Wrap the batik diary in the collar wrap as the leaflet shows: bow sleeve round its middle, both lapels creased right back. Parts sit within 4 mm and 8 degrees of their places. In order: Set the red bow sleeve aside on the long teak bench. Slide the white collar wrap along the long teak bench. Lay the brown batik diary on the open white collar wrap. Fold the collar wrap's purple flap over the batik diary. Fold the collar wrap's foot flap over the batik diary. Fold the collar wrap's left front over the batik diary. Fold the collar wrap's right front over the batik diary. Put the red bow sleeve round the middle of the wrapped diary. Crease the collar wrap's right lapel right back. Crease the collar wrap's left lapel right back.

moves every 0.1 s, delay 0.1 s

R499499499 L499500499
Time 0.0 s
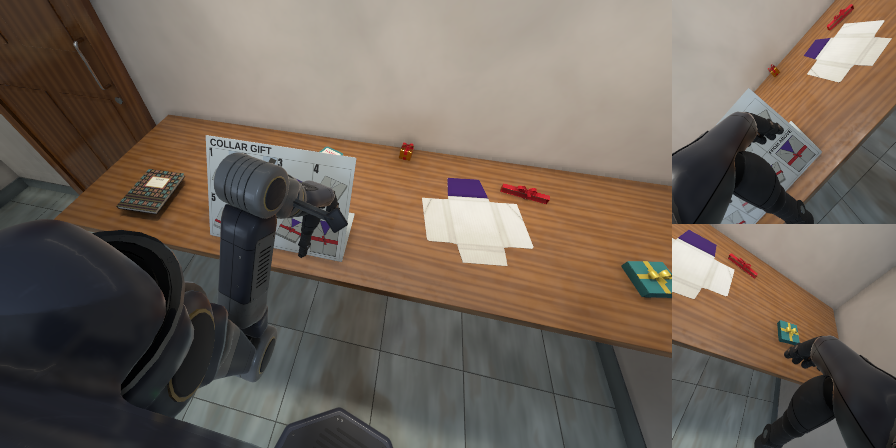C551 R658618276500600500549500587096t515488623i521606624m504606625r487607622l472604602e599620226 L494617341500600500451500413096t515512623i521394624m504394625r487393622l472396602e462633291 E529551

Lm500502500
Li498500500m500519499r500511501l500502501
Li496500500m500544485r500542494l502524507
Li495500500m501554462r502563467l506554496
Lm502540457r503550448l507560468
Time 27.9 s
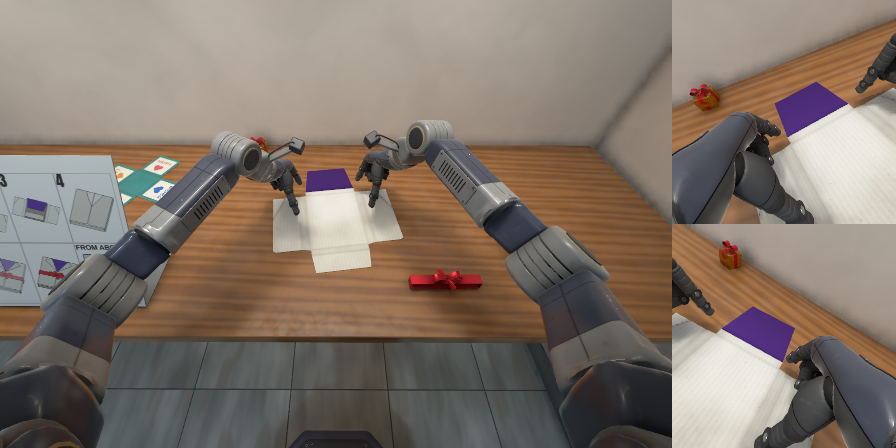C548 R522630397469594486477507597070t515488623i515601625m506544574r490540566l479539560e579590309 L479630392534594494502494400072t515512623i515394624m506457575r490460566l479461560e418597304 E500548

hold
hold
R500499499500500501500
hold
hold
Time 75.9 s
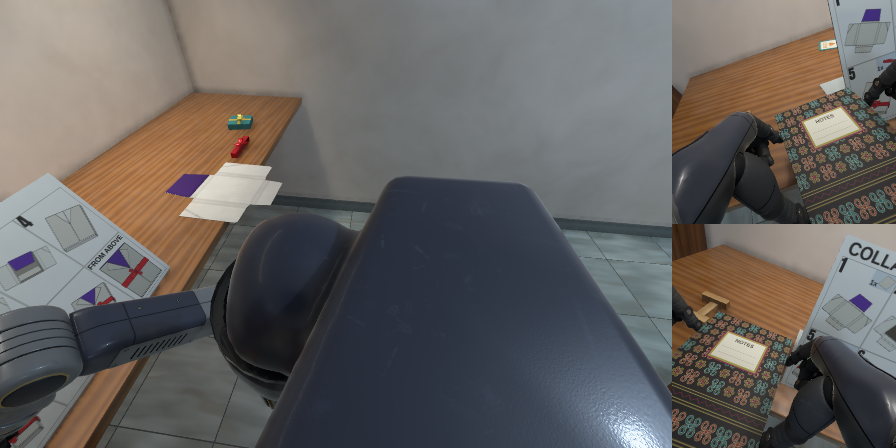C541 R402616265495593464401500513062t512492623i515595626m506544574r490540566l479539560e467617330 L398616227503593536600500492062t513508623i515407627m506457574r490459566l479461560e442615146 E416542

Li508497500 B499491500
Li508495500 B499490499
Ri507493502 Lt507497501i508495499 B500490499
Lt507498501i508495499 B500490500
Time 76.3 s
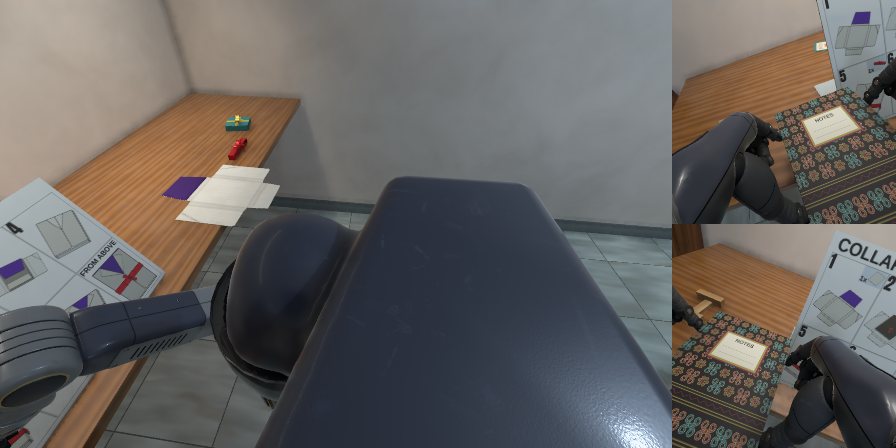C541 R402615265495593464401499513062t513492623i515595626m506544574r490540566l479539560e466617331 L398616227503593536600500492062t513506623i515402626m506457574r490459566l479461560e442615146 E416542

Li508495499 B499490500
B499491499
Ri507493502 Li508496499 B499492499
Li508496499 B500493499
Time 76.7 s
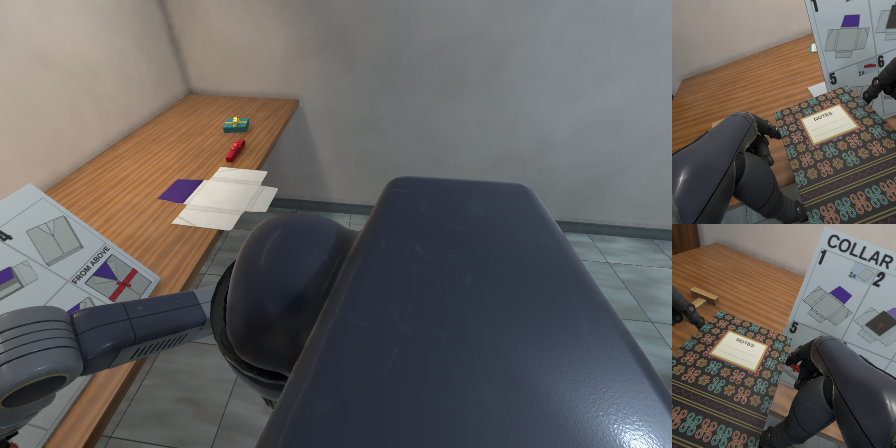C541 R402615265495593464401499513061t513493623i515596627m506544574r490540566l479539560e466617330 L398616227503593536600500492061t512504624i515400625m506457574r490459566l479461560e442615145 E416542

Ri507494501 Lt508501500 B500494500
Li508498500 B500496500
Ri507495501 Li507500501 B499497500
Li507502501
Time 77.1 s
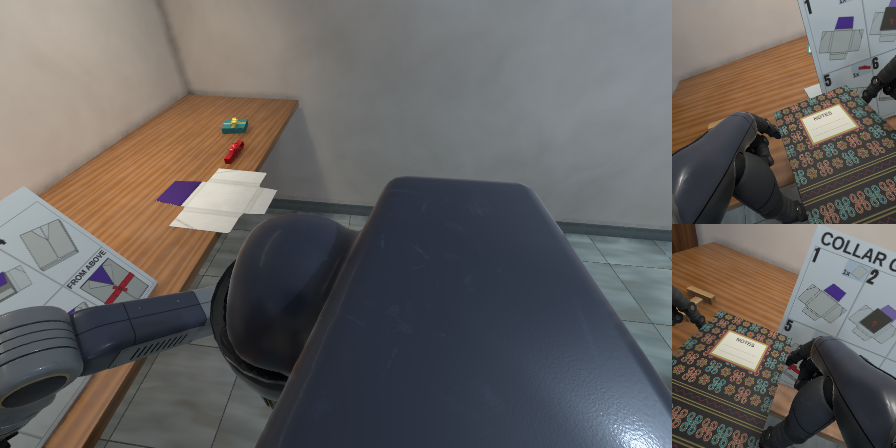C541 R402615265495593464401499513062t513494623i515597626m506544574r490540566l479539560e467617330 L398616227504593536600499492061t512504624i515399625m506457574r490459566l479461560e442615145 E416542

Li507503501 B500497500
Li507503501 B500491499
Ri507494502 Li507504502 B499483499
Li507505502 B498475498
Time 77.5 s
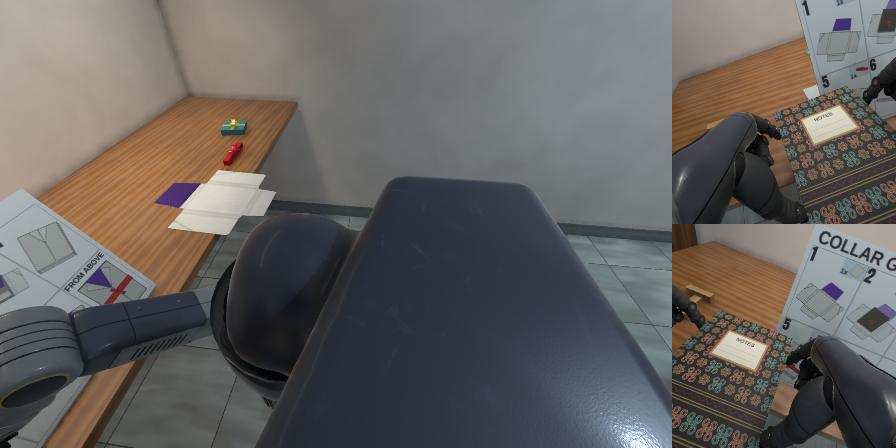C541 R402615265495593465401500513062t513494623i515597626m506544574r490540566l479539560e467617332 L398616228503593537600500492061t512505624i515401625m506457574r490459566l479461560e442615147 E416542

Ri507493502 Li507506502 B497468498
Lt509499501i507506502 B497462497
Lt509499501i507507502 B497456497
Ri507495501 B496450497
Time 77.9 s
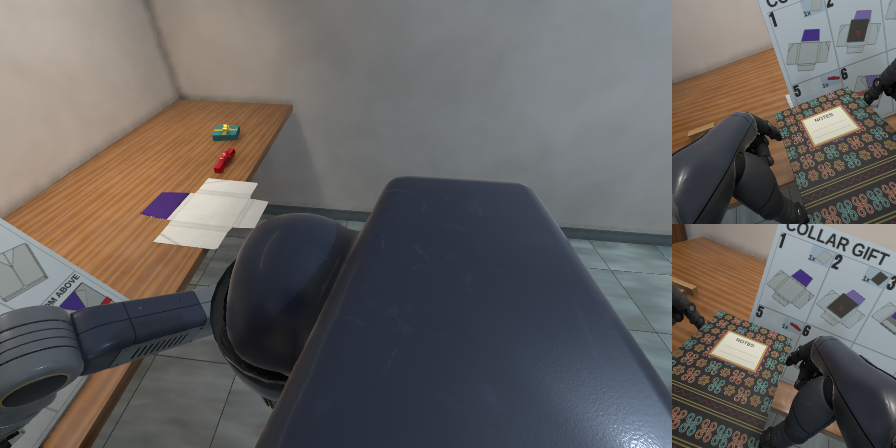C541 R402615265495593464401500513062t512493623i515596627m506544574r490540566l479539560e466617331 L398616228503593537600500492062t512506624i515403626m506457574r490459566l479461560e442615146 E416542

B496445497
B496440496
B495436495
Li506506502 B494433495
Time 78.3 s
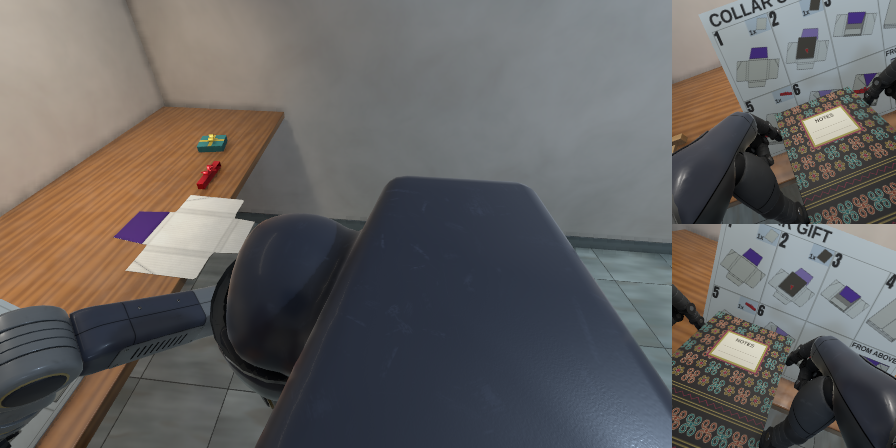C541 R402615265495593464401500513062t512493623i515596626m506544574r490540566l479539560e467617331 L398616227503593537600500492062t513507624i515404626m506457574r490459566l479461560e442615146 E416542

B495431496
Rt509502501 B495430496
Ri507494502 B494430495
Li507504501 B494430495
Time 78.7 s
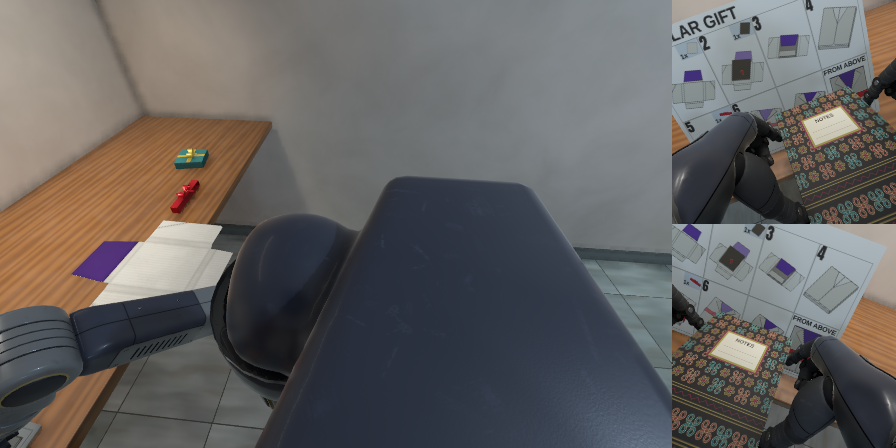C541 R402616265495593464401500513062t512493623i515595626m506544574r490540566l479539560e467617330 L398616227503593536600500492062t513507624i515404627m506457574r490459566l479461560e442615145 E416542

Li507503501 B495430495
Li507502501 B495432496
Li507502501 B495435496
Ri507495501 B495439496
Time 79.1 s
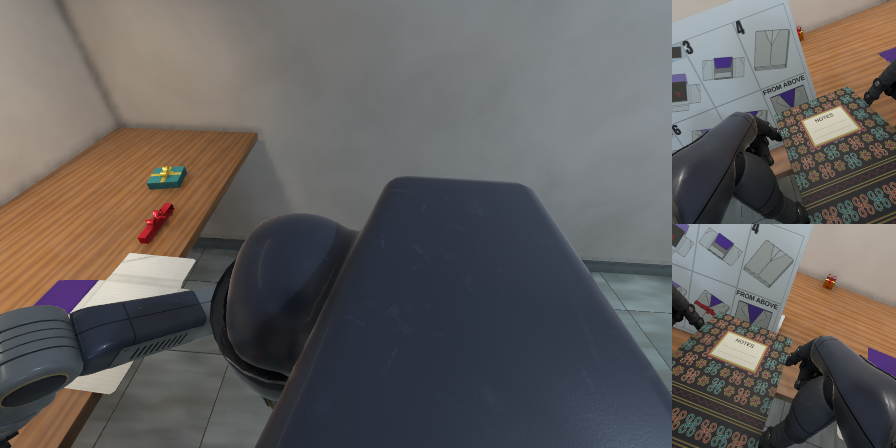C541 R402615265495593464401500513062t512493623i515595627m506544574r490540566l479539560e466617330 L398616227503593536600500492062t513507624i515404626m506457574r490459566l479461560e442615145 E416542

Ri507496501 B496443496
Li507501500 B496448496
B496453497
Lt509499500 B497459498
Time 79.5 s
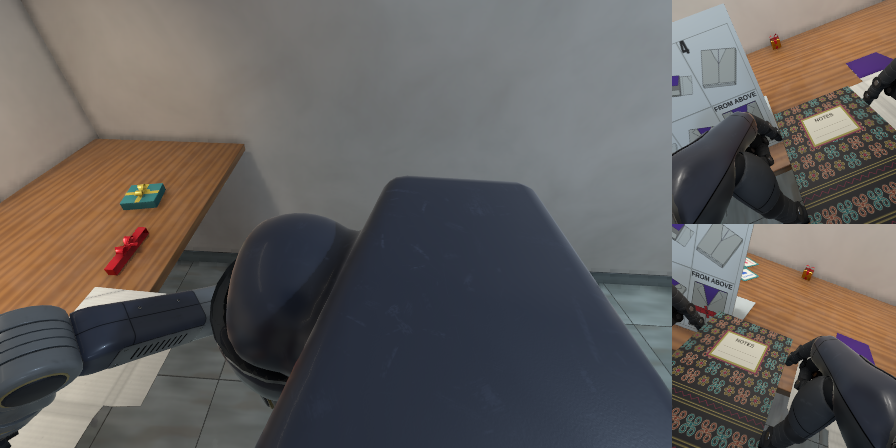C541 R402615265495593464401500513062t512493623i515596626m506544574r490540566l479539560e466617330 L398616227503593536600500492062t513506624i515403626m506457574r490459566l479461560e442615145 E416542

Li507502501 B498466498
Li507503502 B498473498
Lt509499501i507505502 B498481498
Lt509499501 B499488499
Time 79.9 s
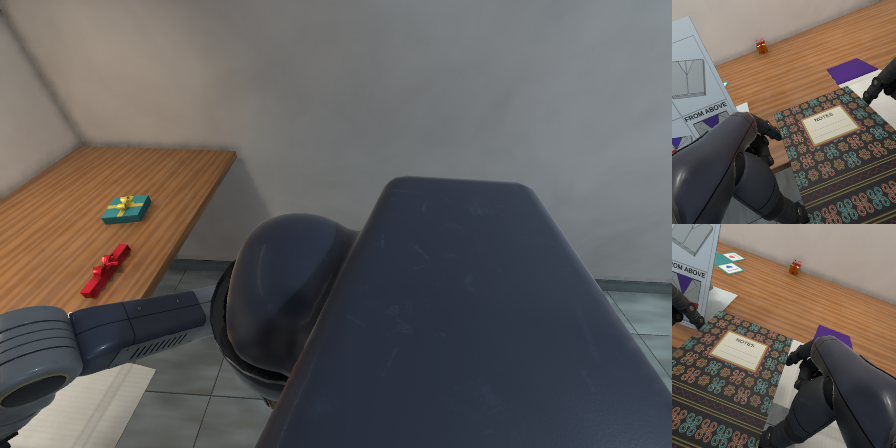C542 R402615264495593464401500513062t512493623i515596626m506544574r490540566l479539560e466616329 L398616227503593536600500492062t513506623i515403626m506457574r490459566l479461560e442615144 E416542

B500494500
B502492500
B507482500
B512468501
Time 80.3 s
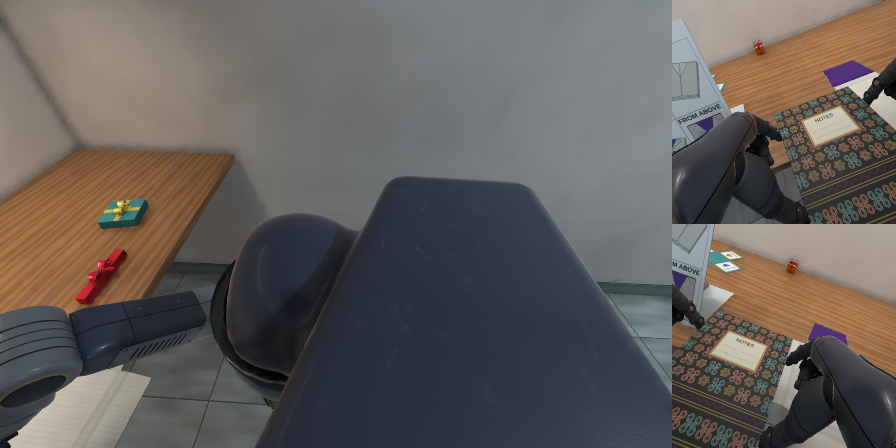C541 R401615266495593465401500512062t512493623i515596626m506544574r490540566l479539560e466617333 L398616228503593537600500492062t513507624i515404626m506457574r490459566l479461560e441615148 E416542

B515457501
Ri507495502 Li507504501 B517448501
B519444501
Ri507495501 Li507505501 B520444501
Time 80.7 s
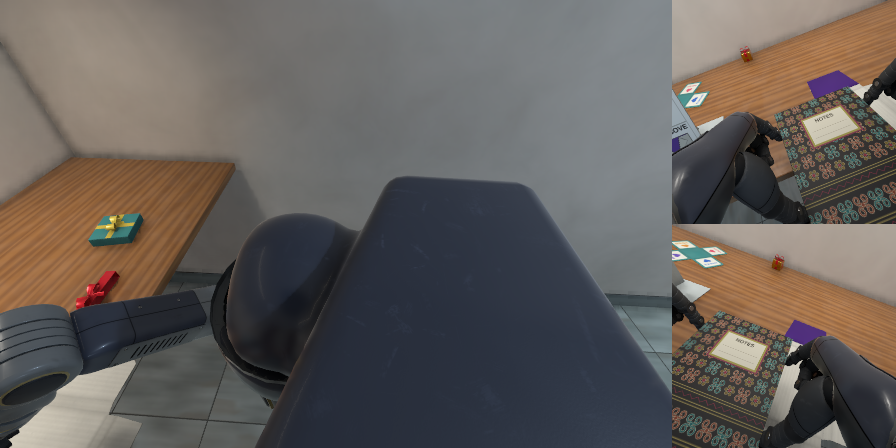C541 R402615265495593464401500513062t512493623i515595627m506544574r490540566l479539560e467617327 L398616227503593536600500492062t513507624i515404626m506457574r490459566l479461560e442615142 E416542

Ri507496501 B519447501
Ri507497501 Lt510498501i507506502 B517453501
Ri507498501 Li506506502 B513462501
Li506507502 B509474500
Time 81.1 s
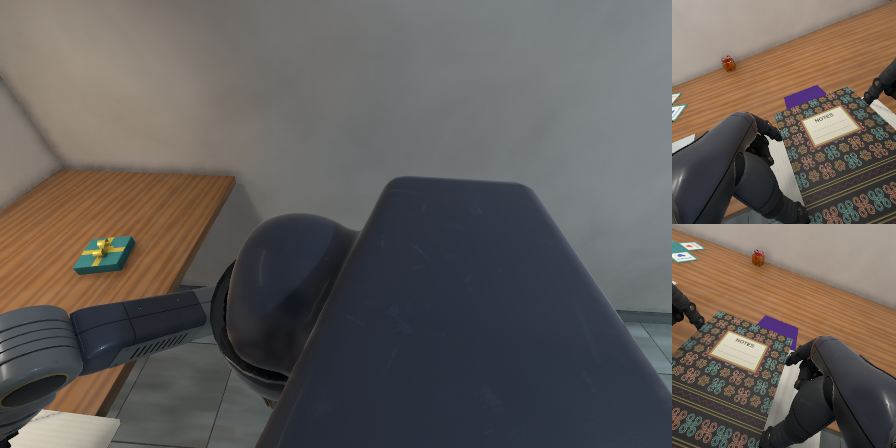C542 R402616264495593464401500513062t512493623i515596626m506544574r490540566l479539560e467616329 L398616227503593536600500492062t513507624i515404626m506457574r490459566l479461560e442615144 E416542

B504487500
Rt510502501 Lt509498500
Ri507498501
Ri507499501
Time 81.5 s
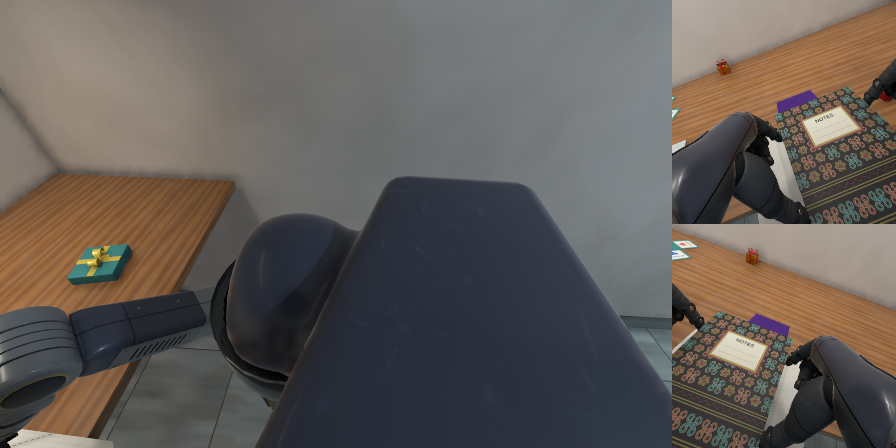C541 R402615265495593464401500512062t512493624i515596626m506544574r490540566l479539560e466616331 L398616227503593537600500492062t513507623i515405626m506457574r490459566l479461560e442615146 E416542

hold
hold
Ri507499500
Ri507500500
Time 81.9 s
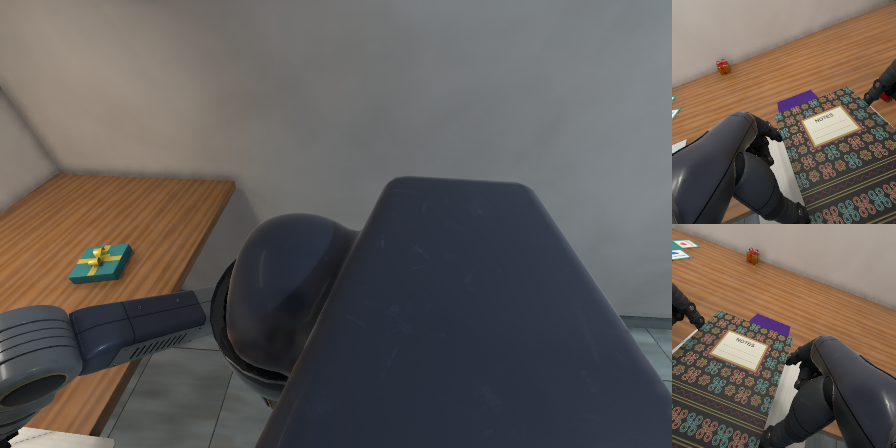C541 R402616265496593464401500512062t512494624i515596626m506544574r490540566l479539560e466616330 L398616227503593536600500492062t513507623i515404626m506457574r490459566l479461560e442615145 E416542

Ri507501500 Lt509498501
Li506506502
Rt511501500
Ri508499501
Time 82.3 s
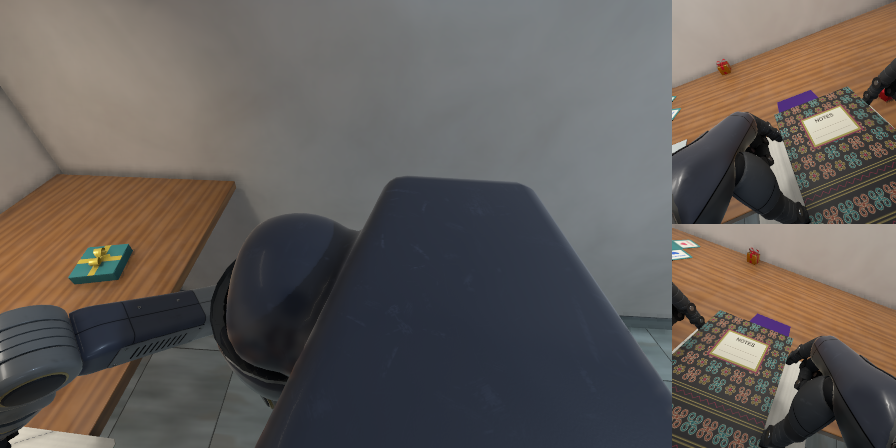C541 R402615265496593464401500512061t512494624i515598626m506544574r490540566l479539560e466616331 L398616227503593536600500492061t513507624i515404627m506457574r490459566l479461560e442615145 E416542

Li507505501 E512502
Rt511501501i507498501 Li507503501 E535505
Ri507497501 Li507502501 E566510
Li507502501 E597514
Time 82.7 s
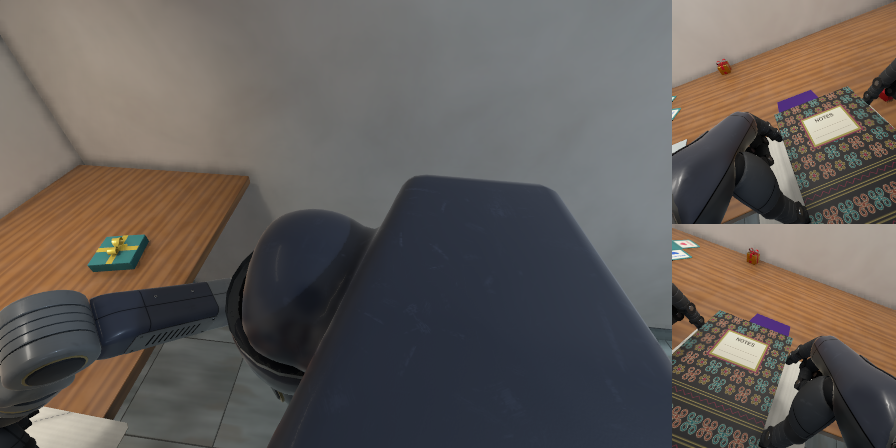C542 R407615277491593465403500524062t512494624i516597626m506544574r490540566l479539560e479616334 L398615240507593536598500480061t513506624i515404626m506457574r490459566l479461560e432614154 E423543

E623518
Lt510499500i507502500 E643520
Ri506496501 Li507501500 E654522
E656522
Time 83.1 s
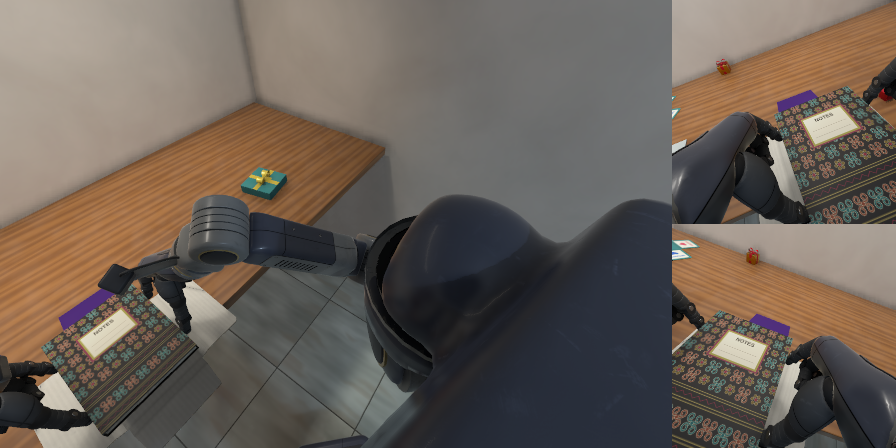C547 R447614323473593476432500574062t512494624i516597626m506544574r490540566l479539560e539615331 L420614297526593526571500429062t513506623i515403626m506457574r490459566l479461560e400613206 E456548

Li507502501 E649521
Ri506495502 Lt510499501i507503502 E633519
Rt511501500i506494502 Li507504502 E609516
Li507505502 E578511
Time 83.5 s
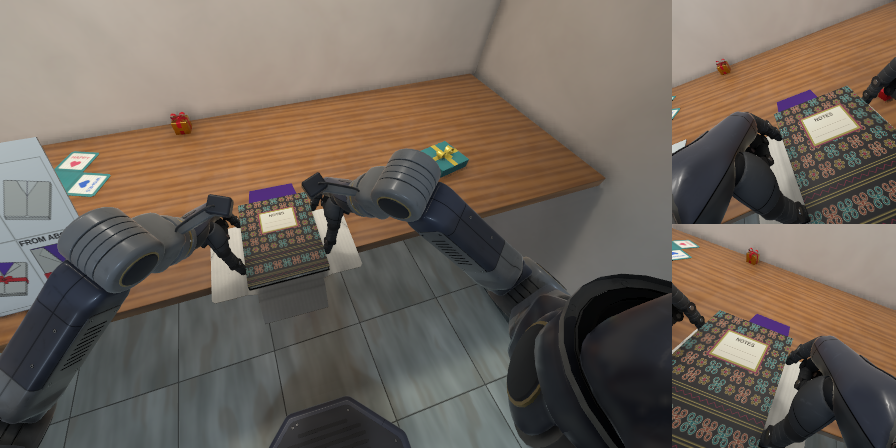C552 R508612339464593495486500599062t512494624i516597626m506544574r490540566l479539560e588613294 L470613333536593506517500402061t513506624i515403626m506457574r490459566l479461560e403611270 E491553

hold
hold
Li507503501
Rt512502501
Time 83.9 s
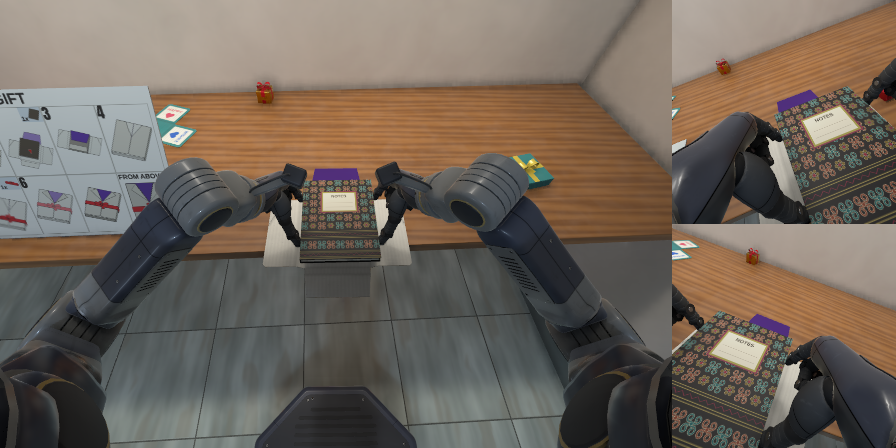C553 R523612337464593501502500600062t513493623i516596626m506544574r490540566l479539560e596613280 L486612337536593501503500400062t513507624i515404627m506457574r490459566l479461560e409611285 E500554

Li507502500
hold
Li507502501
hold
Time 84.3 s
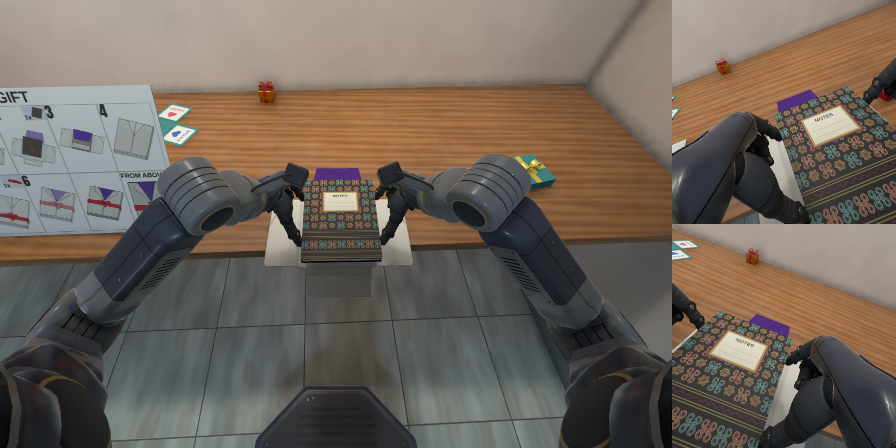C553 R524612337464593501502500600062t513493623i516596626m506544574r490540566l479539560e596613280 L486612337536593501502500400062t513506624i515403626m506457574r490459566l479461560e409611285 E500554

Li506504501
hold
hold
Ri505496501 Li506505502
hold
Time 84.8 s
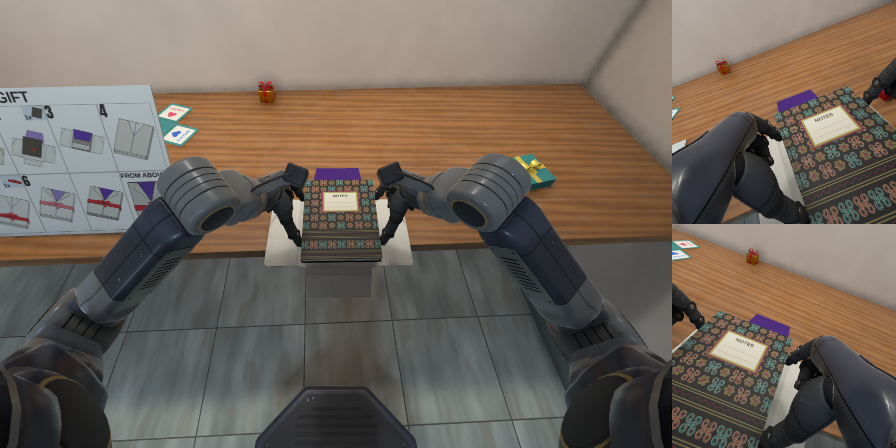C553 R524612337464593501502500600062t513493623i515596626m506544574r490540566l479539560e596613280 L486612337536593501502500400062t513507624i515404626m506457574r490459566l479461560e409611285 E500554

Li506506502
Li506506502
hold
hold
Ri506496501 Li507505501
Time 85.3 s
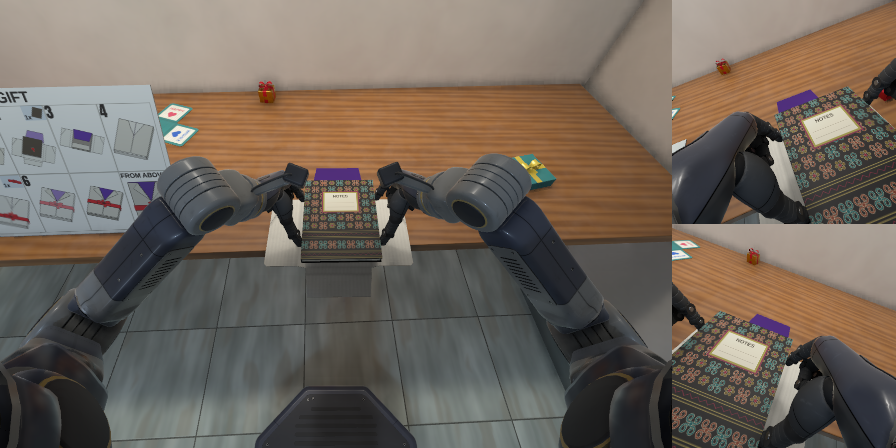C553 R524612337464593501501500600062t513493623i515596626m506544574r490540566l479539560e596613280 L486612337536593501502500400062t513507624i515405627m506457574r490459566l479461560e409611285 E500554

Li507504501
Li507503501
Ri506495502
Li507503501
Li507503501
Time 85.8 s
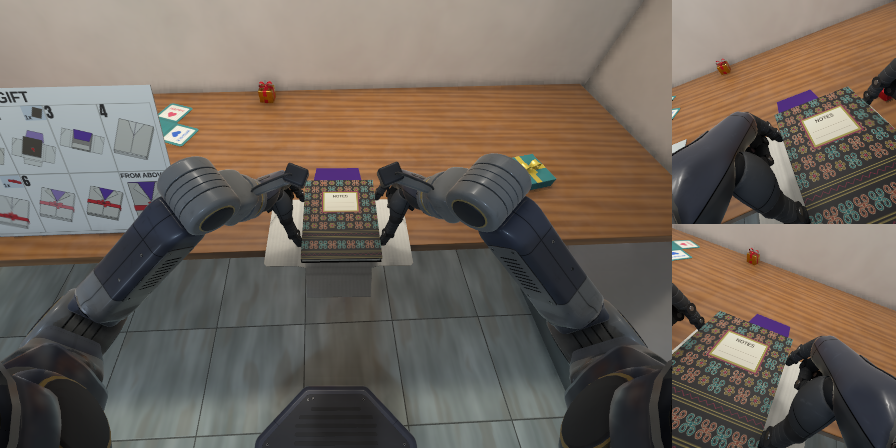C553 R524612337464593501501500600062t513493623i515596626m506544574r490540566l479539560e596613280 L486612337536593501502500400062t513507624i515404626m506457574r490459566l479461560e409611285 E500554

R492501498i506495501 L508501498i507502501
R491511505i506496501 L508511505
R490522513i506497501 L507522513
R489531518 L507530518
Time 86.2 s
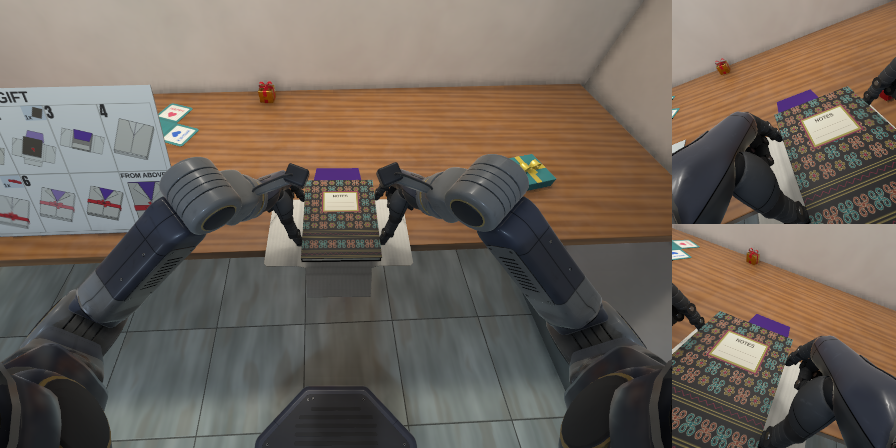C553 R523615340464593501502500600062t513493623i515596626m506544574r490540566l479539560e595615278 L486616340536593501502500400062t513507624i515404626m506457574r490459566l479461560e410613283 E500554

R489535519 L507535519
R489535513500499502500e492511490 L508535514500503499500i507502501e505510488
R489531507i507497501 L509531508t511499500e504508490
R490518501 L509518502e504506493
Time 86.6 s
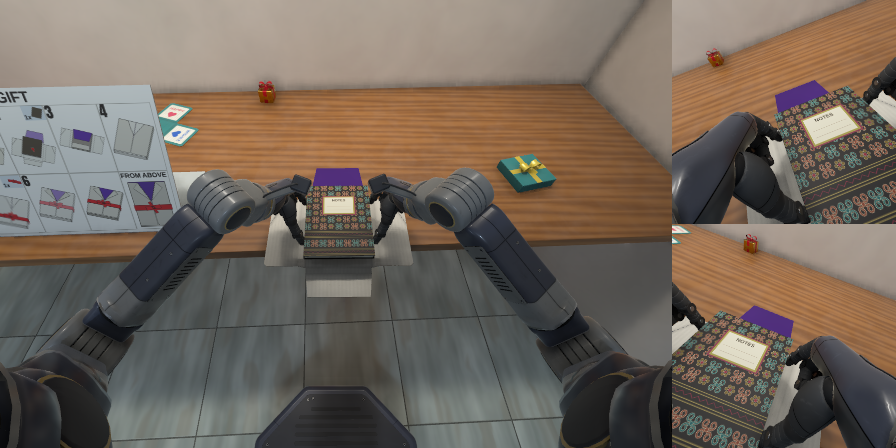C553 R523632349464593501502500600062t513493624i515596626m506544574r490540566l479539560e592619273 L485632349536593500502499400061t513506624i515404626m506457574r490459566l479461560e411617277 E500554

Ri507498501 Le503503498
R490500496t512502501 Li507502501
L510499496i507501501
Ri507497501
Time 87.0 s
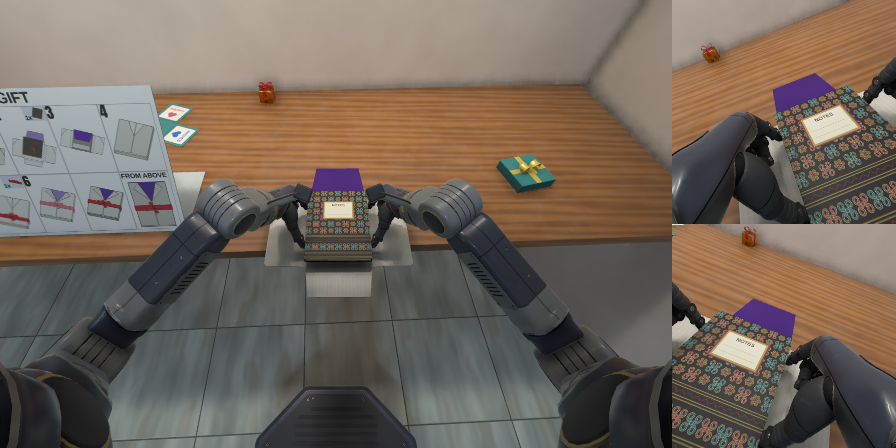C553 R523633349464593501502500600061t513494624i515597626m506544574r490540566l479539560e592620272 L485634349536593500502500400061t513506623i515403626m506457574r490459566l479461560e412618276 E500554

Rt513501500 Lt512499501
Li507501500
Li507500500
Li507499500
hold
